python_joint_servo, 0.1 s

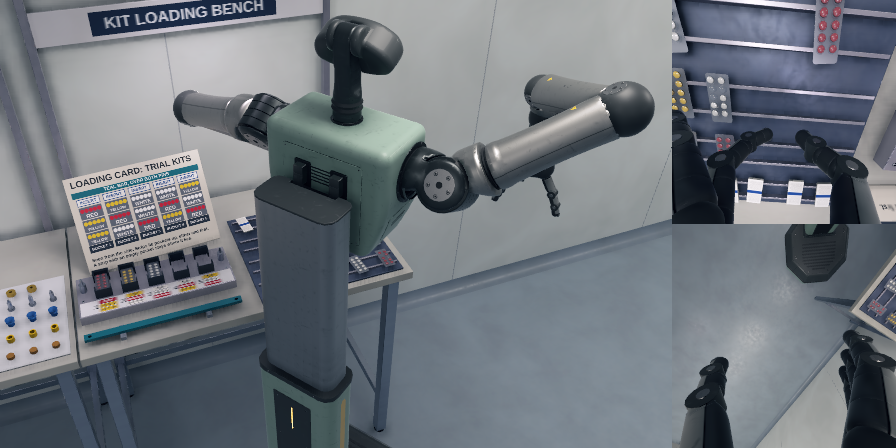R joints -27 128 32 129 -67 25 64, 412 -314 399, 0 0 -100, 0 100 0, 126, tips 0 -75 145, 23 74 147, 0 74 147, -23 74 147. L joints 35 76 -75 126 -63 -31 96, 285 338 89, 0 -1 -100, -83 56 -1, 25, tips 0 22 145, 23 -103 129, 0 -21 147, -23 -101 131. Torso joints 943. Base. Camera -956 -644 1312, 67 44 -60, 56 -83 1
right.servo_j([-0.476, 2.240, 0.561, 2.252, -1.162, 0.430, 1.114])
right.gripper.move(0.126)
right.move_thumb(0.000, -0.075, 0.145)
right.move_index(0.023, 0.074, 0.147)
right.move_middle(0.000, 0.074, 0.147)
right.move_ring(-0.023, 0.074, 0.147)
left.servo_j([0.612, 1.324, -1.304, 2.201, -1.097, -0.547, 1.681])
left.gripper.move(0.025)
left.move_thumb(0.000, 0.022, 0.145)
left.move_index(0.023, -0.103, 0.129)
left.move_middle(0.000, -0.021, 0.147)
left.move_ring(-0.023, -0.101, 0.131)
torso.move(0.943)
base.move(0.000, 0.000, 0.000)

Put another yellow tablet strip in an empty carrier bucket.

right.servo_j([-0.476, 2.239, 0.561, 2.252, -1.162, 0.430, 1.114])
left.servo_j([0.692, 1.155, -1.293, 2.111, -1.237, -0.553, 1.782])
left.move_ring(-0.023, -0.103, 0.129)
